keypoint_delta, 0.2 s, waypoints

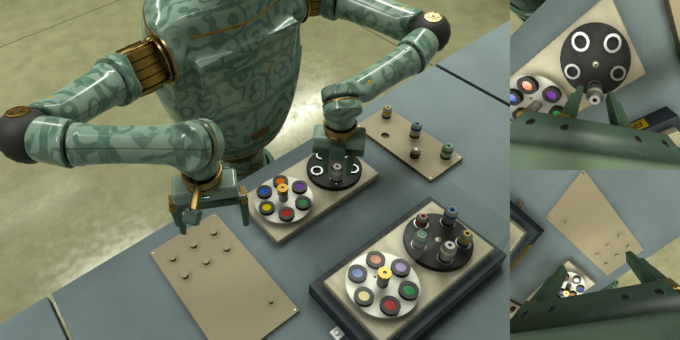R -138 722 524, 0 100 0, -99 0 -11, 108. L 124 839 746, 0 100 2, 98 0 -19, 42. Camera 1764, -6 74 67, 100 8 0

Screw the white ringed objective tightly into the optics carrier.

R500500500 L500499500501501516499501484
